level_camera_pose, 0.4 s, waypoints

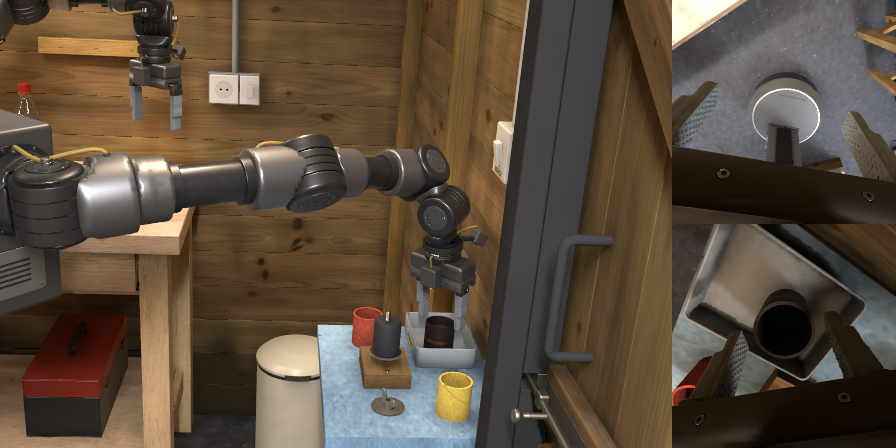R 224 653 1381, 8 99 9, 74 0 -67, 68. L -358 397 1732, 0 100 0, 78 0 -62, 110. Camera 730, 2 33 94, 100 -5 0
R556663595508599509574500433068 L411599683500600500578500438110

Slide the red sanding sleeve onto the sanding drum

R543659599505600506574500433068
